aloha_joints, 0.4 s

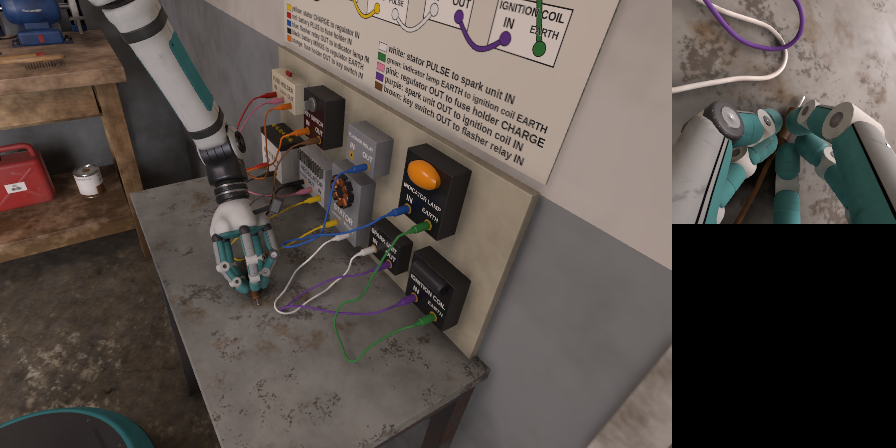R joints 9 60 97 122 -52 79, 512 -241 18, -24 -64 -73, -80 56 -22, 14, tips 0 -16 147, 15 -5 147, 10 13 147, -5 12 145, -11 -6 145. Torso joints 750. Base. Camera 216 -711 553, 59 55 -59, 71 -71 5
[0.159, 1.047, 1.694, 2.125, -0.904, 1.386, 0.09, 0.000, -0.016, 0.147, 0.015, -0.005, 0.147, 0.010, 0.013, 0.147, -0.005, 0.012, 0.145, -0.011, -0.006, 0.145, 0.750, 0.000, 0.000, 0.000]

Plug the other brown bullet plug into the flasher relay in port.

[0.161, 1.055, 1.694, 2.119, -0.903, 1.392, 0.00, 0.000, -0.005, 0.142, 0.002, -0.001, 0.141, 0.000, 0.000, 0.141, -0.001, 0.001, 0.141, -0.001, 0.000, 0.141, 0.749, 0.000, 0.000, 0.000]
